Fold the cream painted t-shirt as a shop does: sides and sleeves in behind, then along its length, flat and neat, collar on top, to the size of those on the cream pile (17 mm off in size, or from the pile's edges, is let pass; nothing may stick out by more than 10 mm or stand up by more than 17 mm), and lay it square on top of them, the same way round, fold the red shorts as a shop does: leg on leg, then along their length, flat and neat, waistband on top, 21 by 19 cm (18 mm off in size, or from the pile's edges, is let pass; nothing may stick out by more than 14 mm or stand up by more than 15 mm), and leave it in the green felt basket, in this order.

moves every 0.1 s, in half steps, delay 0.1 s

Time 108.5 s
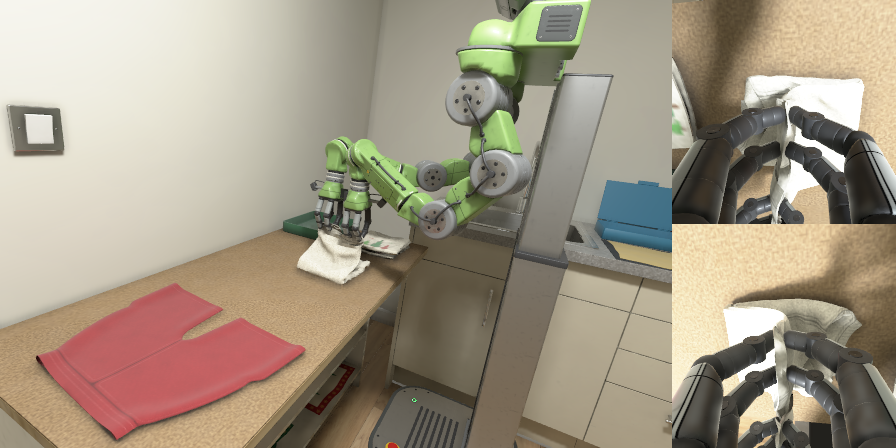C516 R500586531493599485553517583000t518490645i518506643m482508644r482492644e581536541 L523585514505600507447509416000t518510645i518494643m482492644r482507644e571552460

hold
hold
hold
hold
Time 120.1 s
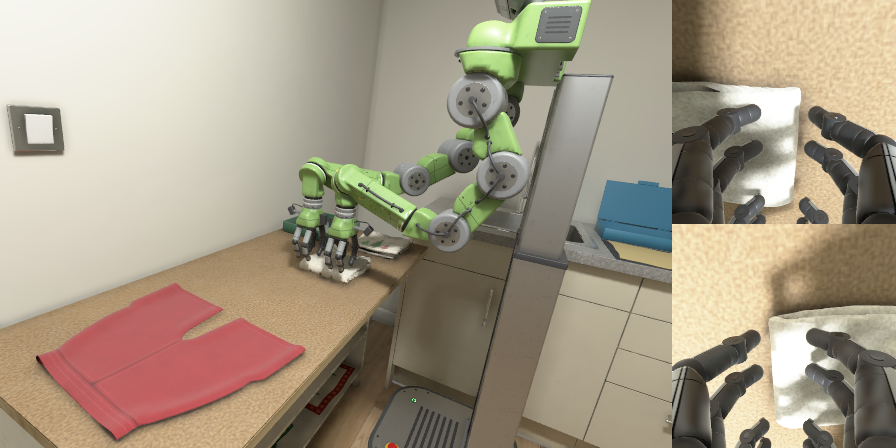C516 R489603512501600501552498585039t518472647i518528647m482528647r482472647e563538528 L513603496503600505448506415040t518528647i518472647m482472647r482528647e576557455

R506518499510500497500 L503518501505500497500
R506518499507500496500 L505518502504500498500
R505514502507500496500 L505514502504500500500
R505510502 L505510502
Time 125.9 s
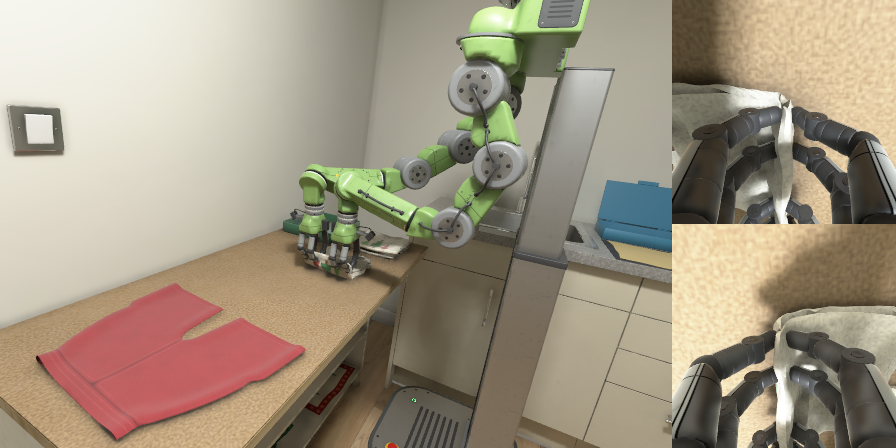C516 R492604516505599509552489585003t519490645i518508643m482511644r482491645e563530527 L516603501504599509448510415004t518511644i518491643m482491644r482510644e578550454

R503456501e498454501 L503458501e496456502
R501458502m500471484r500530482e498454501 L501458502m500528484e496456502
R501462502t500521489e498454501 L501462502e498458501
R503474501e497460499 L503474501e500466500
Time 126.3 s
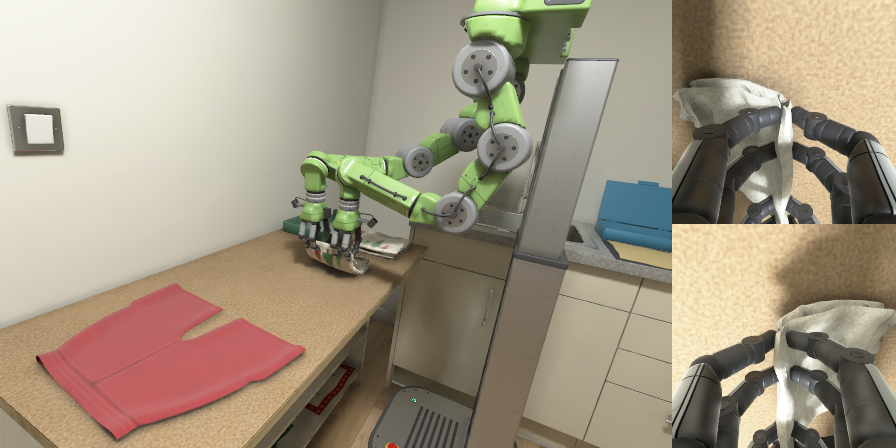C516 R492595516505599510552489585003t519489645i518508643m482511644r482492645e563520527 L516595501505599509448510415004t518511645i518491644m482490644r482510644e578541454

hold
hold
hold
hold
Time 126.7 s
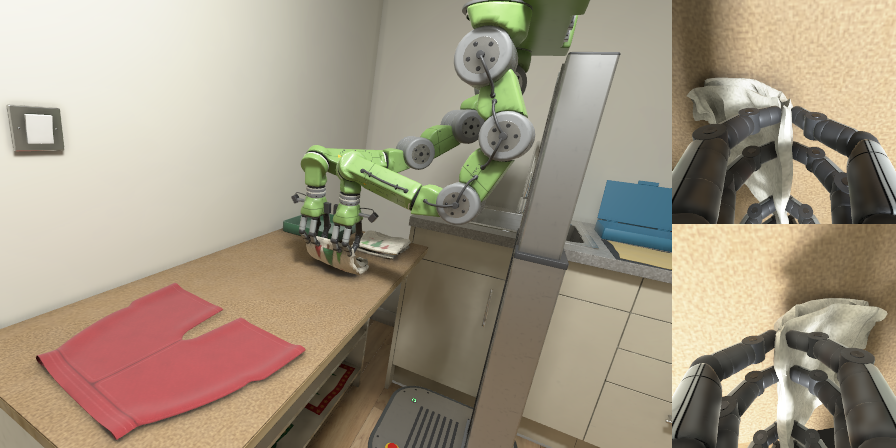C516 R492593516505599510552489585003t519490645i518508644m482511644r482492645e563518527 L516593501505599509448510415004t518511645i518491644m482490644r482510644e578539454

hold
hold
R503492501498500501500 L502494499500502500500
R500486500 L501490497
R501478502496500502500 L502480499
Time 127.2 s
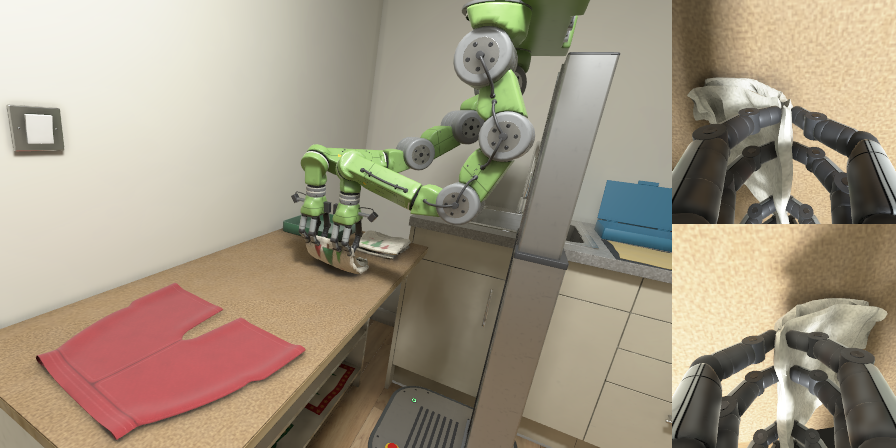C516 R492592516505599509552490585003t519490645i518508644m482511644r482492645e563518527 L516592501505599509448510415004t518511645i518491644m482490644r482510644e578539454

R504468503496500502500 L504470503
R507458505495500503500 L505458504
R507448508493500504500 L507448505
R507442510493500504500 L507440508
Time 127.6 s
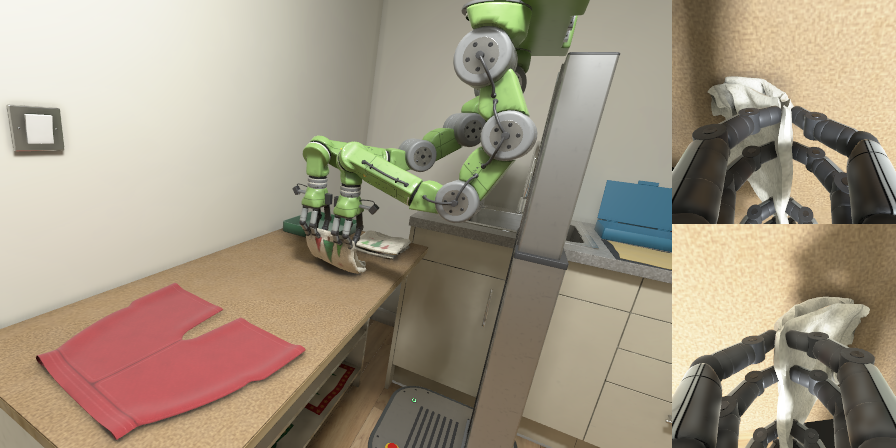C516 R492584516502600505552494585002t519489645i518508643m482511644r482491645e566520529 L516584501505599509448510415004t518511645i518491644m482490644r482510644e577537454

R508436511493500504500i500473484 L507438510499500498500r500471483
R508438511492500502500 L508438511
R509438513492500502500 L509438513
R510438518495502503500e502496508 L509440516e492458507
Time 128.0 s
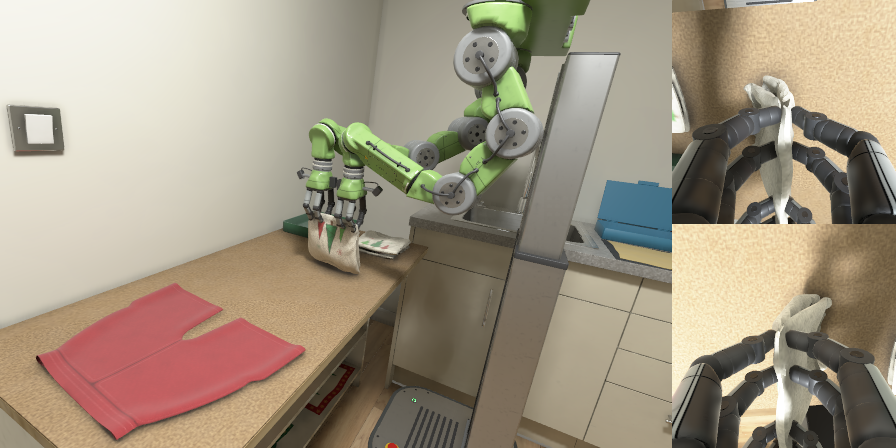C516 R493573518500600500552500585002t519489645i518508643m482511644r482491645e568520531 L518573503505599509448511415004t518511645i518491644m482490644r482510644e575534455

R512440518493502504500 L510440518500502500500
R514440522493502504500r500530481 L512442518500504500500i500528484
R516444525492504502500 L513444520500504500500
R515446528494504501500 L512446523500504500500
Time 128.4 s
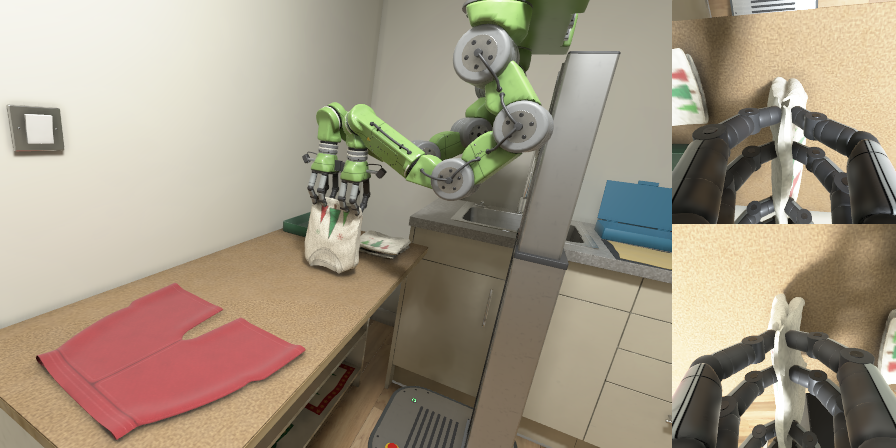C516 R495561522497600495553506584002t519489645i518508643m482511644r482491645e570520534 L519561506505599509446511416004t518511645i518491644m482490644r482510644e574526457

R514454526494504501500 L512452523500504500500
R512462523496504500500 L511462519500504500500
R511470519496504500500 L509470516
R508478514 L507480510502502499500
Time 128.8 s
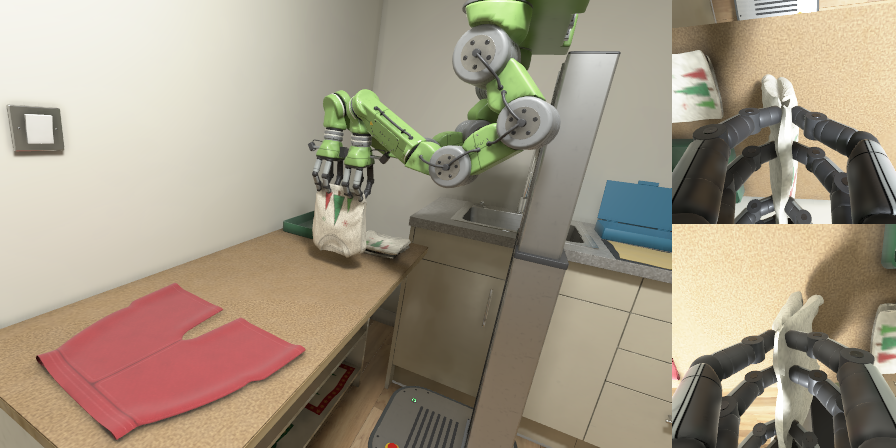C516 R497552527495600491556510583002t518489645i518508643m482511644r482491645e572518537 L521552511505599509444510418004t518511645i518491644m482490644r482510644e572519458

R507486508 L506486506
R504494503500500500500 L504492503500502500500
R503498501
hold
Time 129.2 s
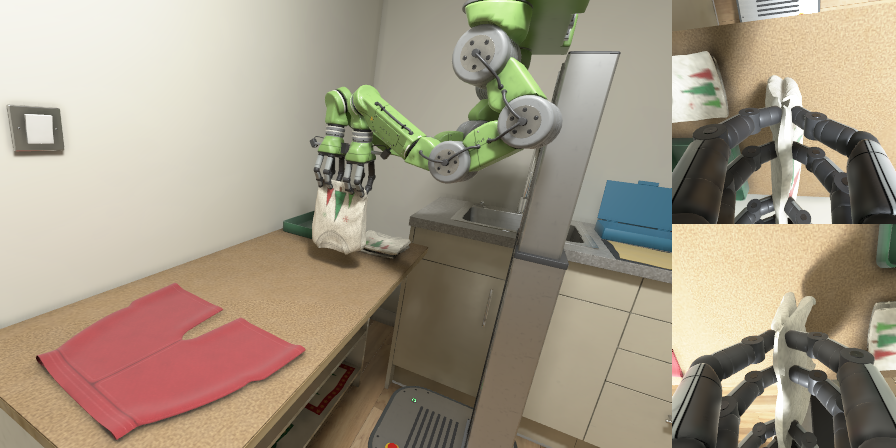C516 R498550528495599490556511582002t518489645i518508643m482511644r482491645e572517538 L522549512506599509443511418004t518511645i518491644m482490644r482510644e572517459

hold
hold
hold
hold
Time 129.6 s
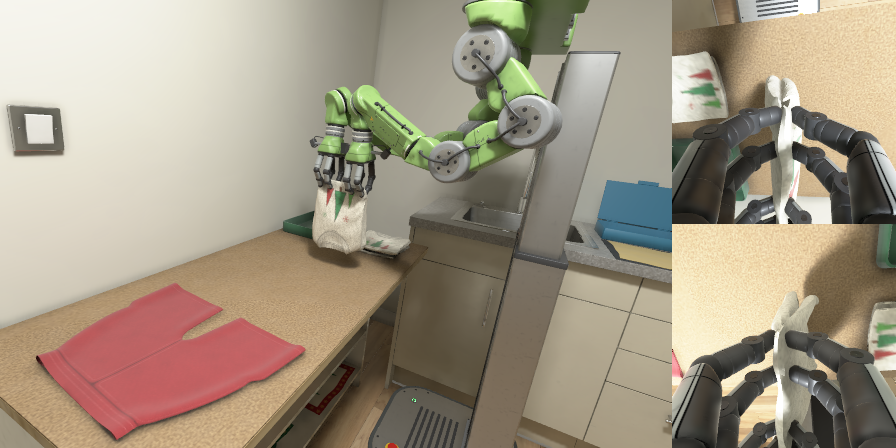C516 R498550528495599490556511582002t518489645i518508643m482511644r482491645e572517538 L522549512506599509443511418004t518511645i518491644m482490644r482510644e571517459

hold
hold
hold
hold
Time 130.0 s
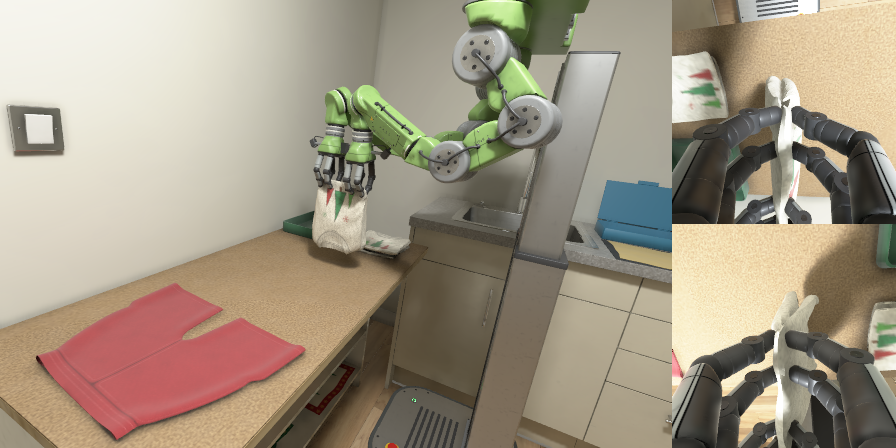C516 R498550528495599491556511582002t518489645i518508643m482511644r482491645e572517538 L522549512506599509443511418004t518511645i518491644m482490644r482510644e572517459

hold
hold
hold
hold
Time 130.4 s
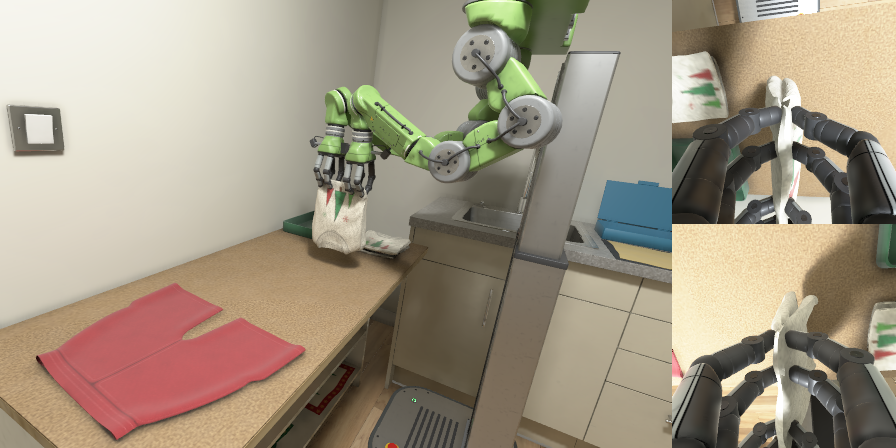C516 R498550528495599491556511582002t518489645i518508643m482511644r482491645e572517538 L522549512506599509443511418004t518511645i518491644m482490644r482510644e572517459

R504498503500502500500
R505498504500504500500 L502498499501502502500
R506498506500506500500 L502498499501506502500
R508498507498510501500e506494503 L502498499501510502500e500502500
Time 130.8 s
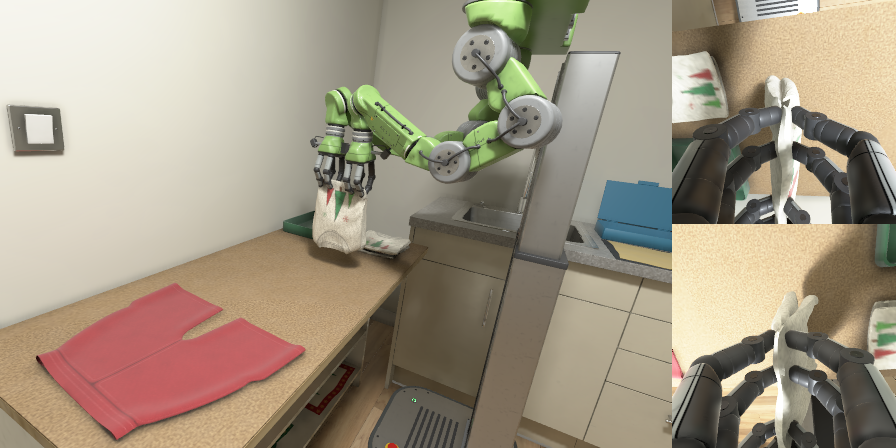C516 R498549529495599491558510581002t518489645i518508643m482511644r482491645e573517539 L521549512505599509442511419004t518511645i518491644m482490644r482510644e572517459

R509498509497512499500 L500498500501514502500
R511498512499516498500 L500498500501516502500
R512498514499520498500 L500498500501520502500
R513496516499522498500 L497496499501522502500
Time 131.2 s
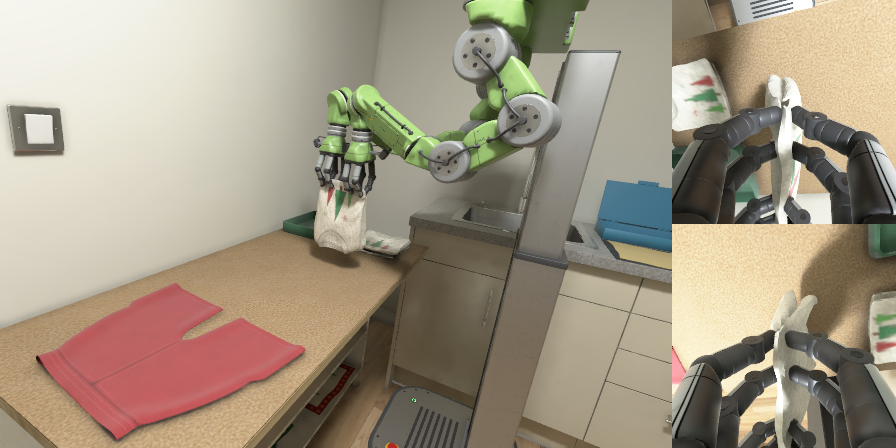C516 R500549531495599490567511574002t518489645i518508643m482511644r482491645e574516540 L521549512505599509433511427004t519511645i518491644m482490644r482510644e571516459

R517498518498526496500 L497496499501526502500
R519496522498530496500 L498496501502530504500
R521496523496534497500 L496498502502532504500
R524496523496534497500 L495498503502534504500
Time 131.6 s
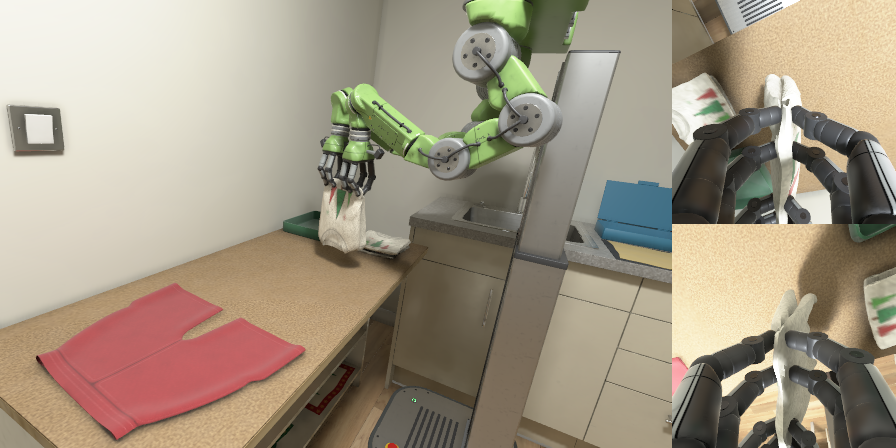C516 R503549535495599490579510561002t518489645i518508643m482511644r482491645e576517541 L520549512506599509421510439004t519511645i518492644m482490644r482510644e571515459

R524496523498536496500 L493496504505538504500
R526496522498538496500 L493496504505538504500
R527498520497538495500 L491496505503538505500
R527498520497538495500 L490496507502538504500
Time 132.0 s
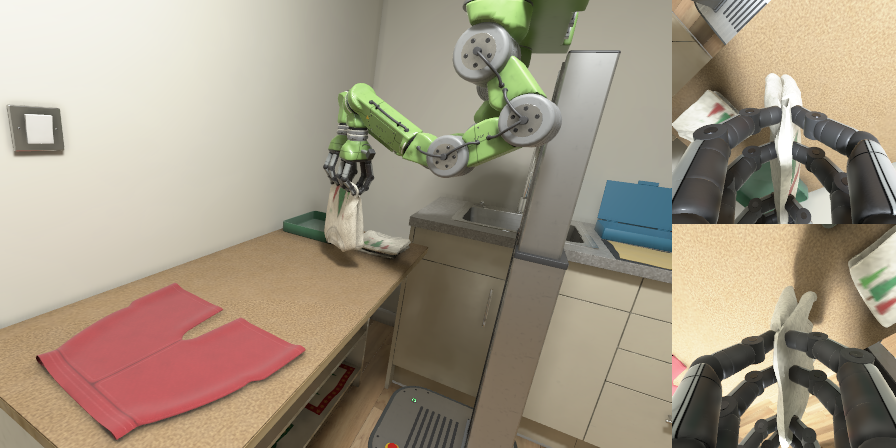C516 R508548540494599489593510535002t518489645i518507643m482510644r482491645e582518543 L518549513506599510407509465003t519511645i518492644m482491644r482510644e570513460

R526498518497536495500 L491496509502538504500
R527498517498536496500 L491496509505536504500e487504509
R529498516498538496500 L491496509505536504500
R528496514497538495500 L490496510505536504500
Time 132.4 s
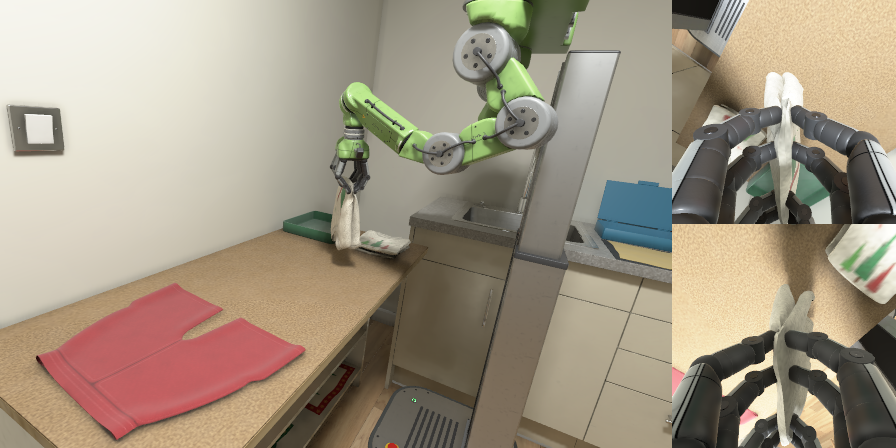C516 R513548544493599489599508509002t518489645i518507643m482510644r482491645e587518544 L515548515506599511401507491003t519511645i518492644m482491644r482510644e567513462

R527496512497538495500 L491496512503538505500
R527498512497538495500 L492496514505538504500
R529500512499538494500 L492498514505538504500e484504513
R528498510499536494500 L491498516505538504500
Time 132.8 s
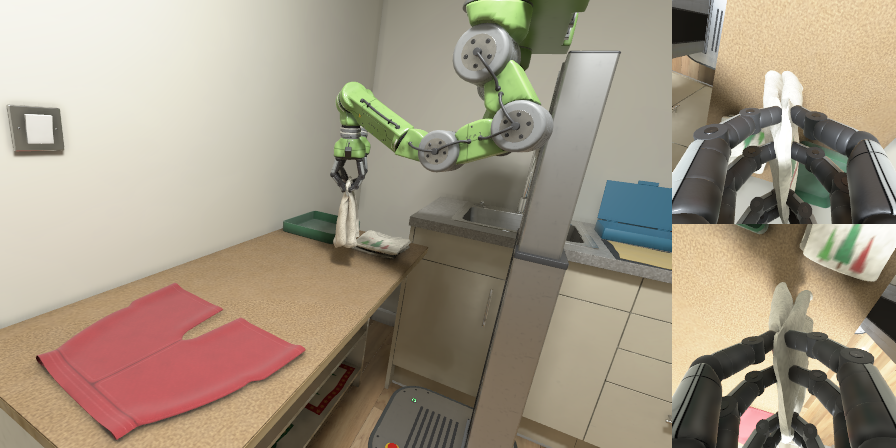C516 R518548546494599489598504481002t518489645i518507643m482510644r482491645e592517545 L513548517507599511402505519003t519511645i518492643m482491644r482509644e565512464

R527498508497536495500 L492498518505536504500
R527498508498538496500 L492496518503536505500
R528500505498538496500 L493496520505538504500
R527498504497536495500 L494498522505538504500
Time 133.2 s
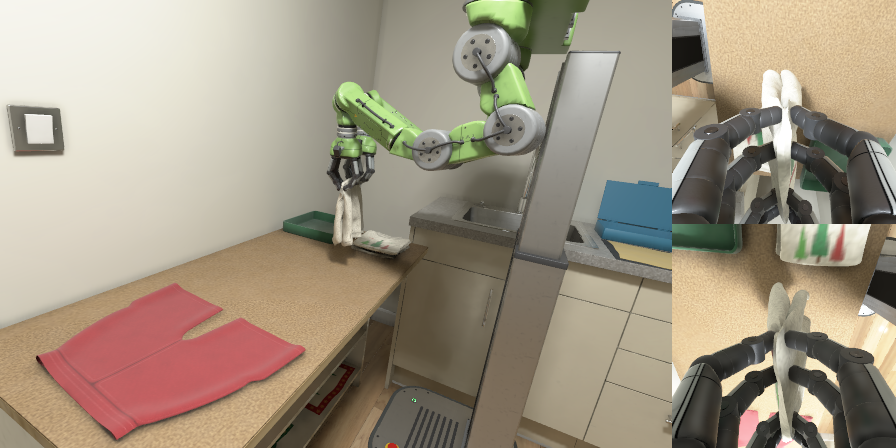C516 R524548548493599489590501456002t518489645i518507643m482510644r482491645e597517545 L511547522507599512410501544002t519511645i518492643m482491644r482509644e562511467

R525500505497536495500 L494500522505536504500
R524500503497538495500 L495498523505536504500
R525500500499538494500 L495498523505538504500
R525498500500536496500 L497498524506538506500m500529483e488506516
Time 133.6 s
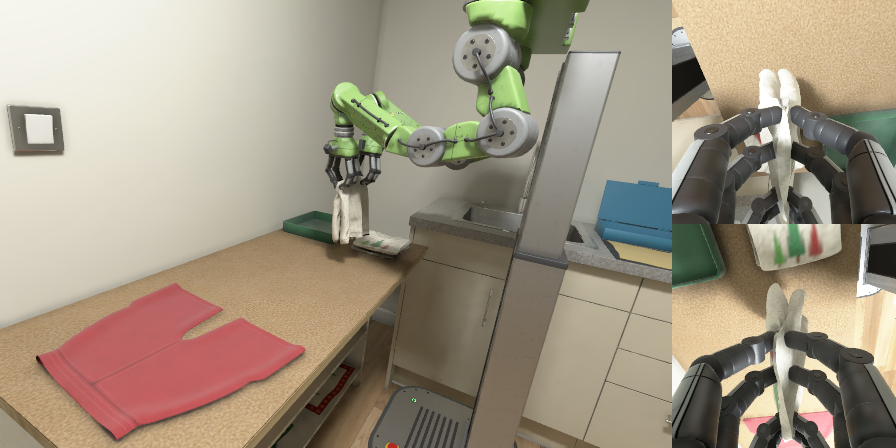C516 R528548549494599489575497434002t518489645i518507643m482510644r482491645e602517545 L509548527508599512425498566002t519511645i518492643m482491644r482509644e559510470

R524500498500536496500 L499498523507536505500e488508516
R523500497499538494500e523486497 L500498525507536505500e493508508
R522498495499538494500 L501496527507538505500
R524500494500538496500i500474485 L504498528506538503500
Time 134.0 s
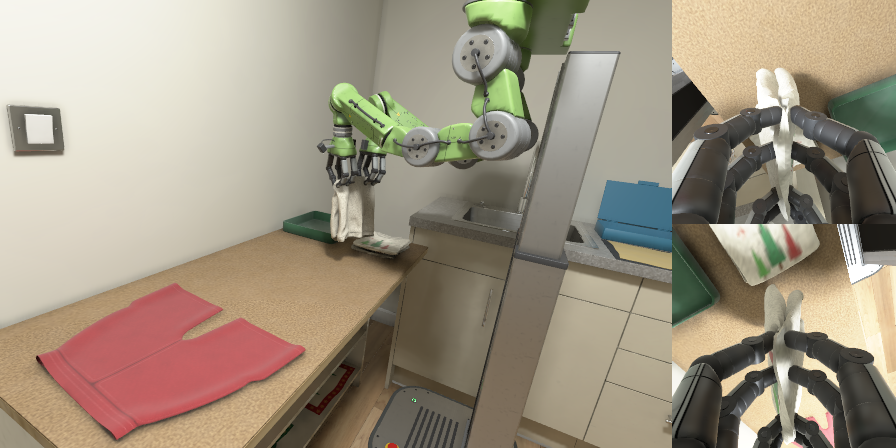C516 R533547548495599490555495417002t518489645i518507643m482510644r482491645e607515544 L509547532508599515445492583002t519511645i518493643m482491644r482509644e557510473

R522500495500536496500 L505500527506536503500t499480489
R520498496500536496500 L505498527507536505500
R519498494502538495500 L506498528507536505500
R520500491502538495500 L508498527507536505500
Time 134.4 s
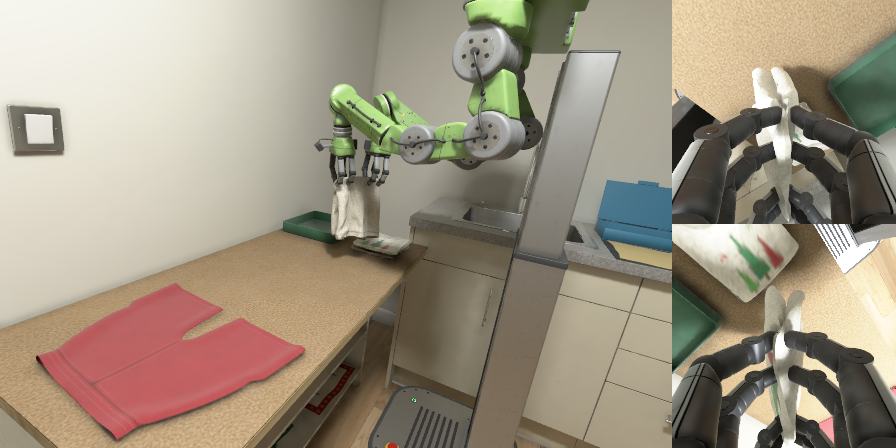C516 R537548547495600492531494405002t518489645i518507643m482510644r482491645e610516543 L509548538510598516469488594002t519510644i518493643m482491644r482509644e555509476

R520500491502538495500 L510498527507536505500
R518498490502536495500 L512498526508536507500
R516500491502536495500 L514498529510536506500
R516500491502538495500 L514498529509538504500
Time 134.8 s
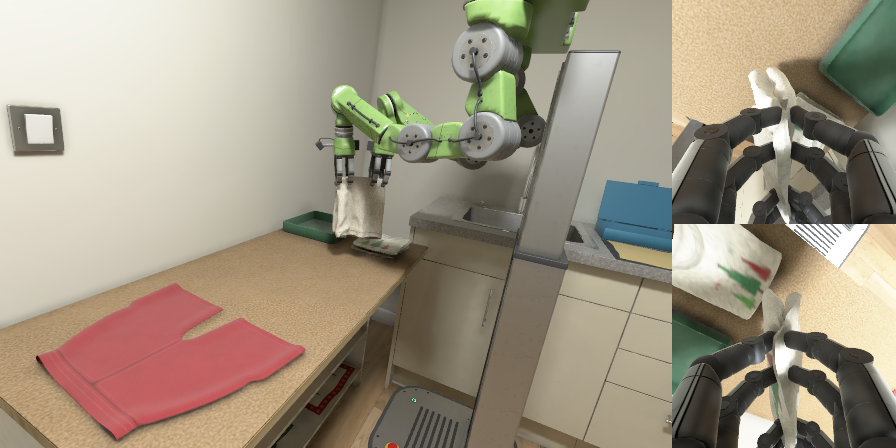C516 R540548546497600495505495400002t518489645i518507643m482510644r482491645e613515542 L511547544510598519494482598002t519510644i518493643m482491644r482509644e555509478

R514500492503538496500 L515498528509536504500
R513498491503536496500 L516498525508534507500
R511498492503532496500 L517498523508532507500
R510498493503530496500 L517498523507530505500
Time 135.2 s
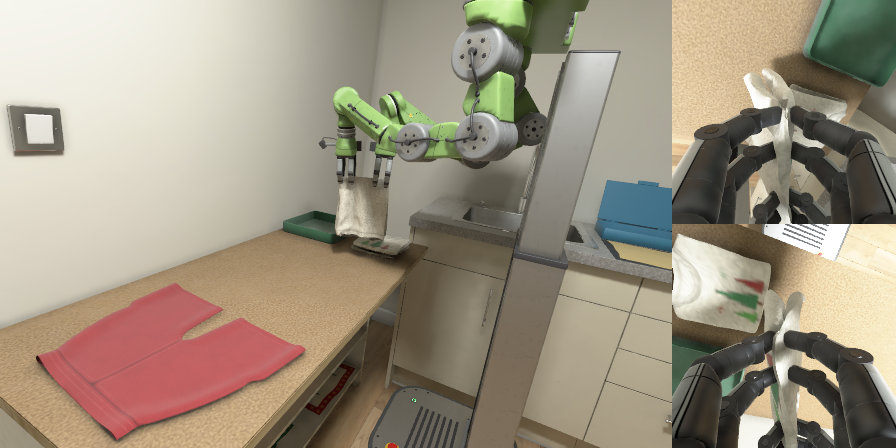C516 R543547545498600497479497402002t518489645i518507643m482510644r482491645e615514542 L514547550512597521520477595002t519510644i518493643m482491644r482509644e555509480

R510500493501528497500 L516498521506526503500
R508498493502524499500 L514498517506524503500
R506500494502520499500 L514500513506520503500
R504500495502518499500 L512500509506518503500
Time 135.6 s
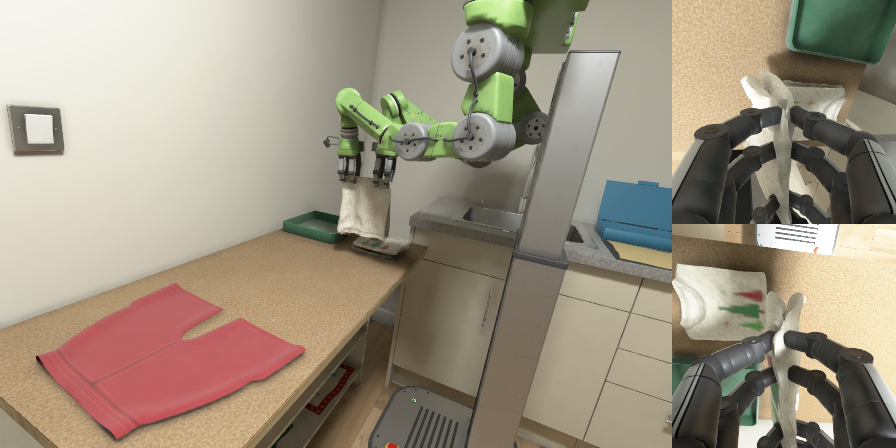C516 R544547544499600499463498407002t518489645i518507643m482510644r482491645e616513541 L517547554513596523536474589002t519510644i518493643m482491644r482509644e555509482

R504500495502516499500t501522488 L509498509504514503500
R504498495502512499500 L508498507504510503500
L506498503503506501500
R502500499500504500500 L504498500503504501500
